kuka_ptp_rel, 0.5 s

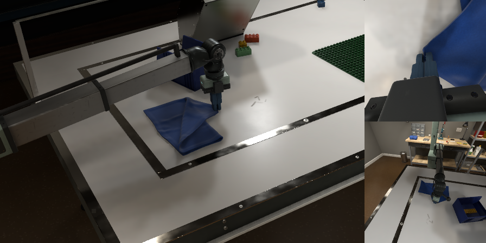R joints 89 95 278 279 0 -95 102, 72 -1053 15, 0 0 -100, 19 98 0, 5. Camera -1333 -312 993, 77 -33 -54, -44 -89 -9

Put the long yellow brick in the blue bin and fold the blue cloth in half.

PTP_REL {A1 -0.93, A2 2.02, A3 -12.7, A4 -12.7, A5 -1.00, A6 -0.14, A7 2.89}
GRIP(0.0)
